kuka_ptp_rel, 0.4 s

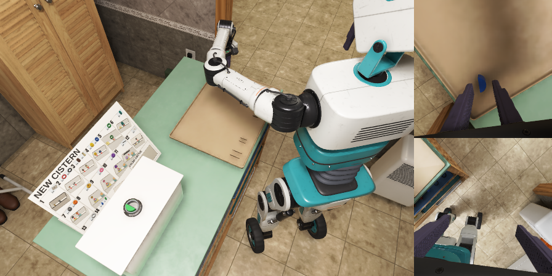R joints 122 48 -84 115 123 -107 73, 336 -191 1179, 0 0 -100, 0 -100 0, 128. L joints 78 31 -82 56 -99 85 -130, 600 279 878, 0 0 -100, -44 90 0, 37. Torso joints 397. Base. Camera -397 571 1849, 54 -11 -83, -21 -98 0

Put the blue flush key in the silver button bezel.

L: PTP_REL {A1 -1.57, A2 -0.79, A3 -0.38, A4 -1.48, A5 -0.44, A6 -1.92, A7 -0.56}
